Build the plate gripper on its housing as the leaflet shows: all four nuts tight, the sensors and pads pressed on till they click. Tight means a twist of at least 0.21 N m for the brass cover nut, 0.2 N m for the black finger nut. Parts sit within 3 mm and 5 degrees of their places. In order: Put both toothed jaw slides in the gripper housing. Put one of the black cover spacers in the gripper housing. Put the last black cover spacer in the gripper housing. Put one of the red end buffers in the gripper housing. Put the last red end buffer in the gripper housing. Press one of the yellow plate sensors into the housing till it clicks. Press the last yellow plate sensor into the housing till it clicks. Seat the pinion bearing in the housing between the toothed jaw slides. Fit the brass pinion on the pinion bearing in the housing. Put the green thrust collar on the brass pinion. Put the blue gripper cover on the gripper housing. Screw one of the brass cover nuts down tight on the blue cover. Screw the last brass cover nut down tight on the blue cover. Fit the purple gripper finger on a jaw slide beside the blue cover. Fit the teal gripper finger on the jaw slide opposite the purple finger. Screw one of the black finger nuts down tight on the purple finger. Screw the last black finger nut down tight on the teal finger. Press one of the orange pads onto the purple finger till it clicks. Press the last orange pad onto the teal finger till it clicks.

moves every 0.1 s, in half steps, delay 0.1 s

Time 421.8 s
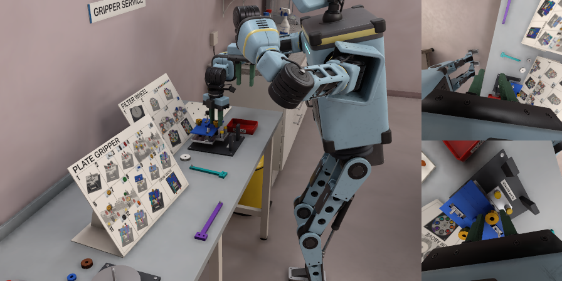C526 R503685662500600500572500431036e543621727 L527614581501600500406501534032e552593517

hold
hold
R500500500500508500500
R500500500500550500500
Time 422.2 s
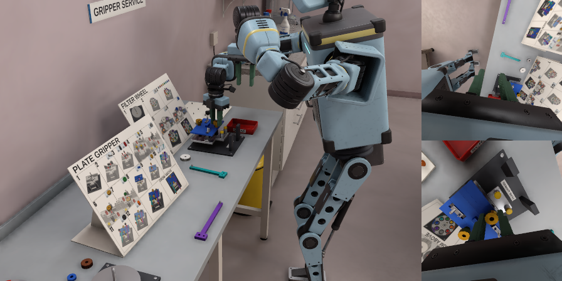C526 R503685662500600500572500430027e543621727 L527613581500600500406500534032e552593517

R500500500500592500500
R500500500500610500500e503508500
R500500500500614500500
R500500500500614500500
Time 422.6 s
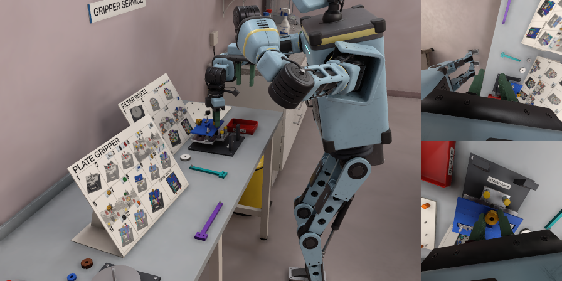C526 R503685662500600500512500401027e544623727 L527613581500600500406500534032e552593517

R500500500500614500500
R500500500500616500500e502508499
R500500500500616500500
R500500500500614500500
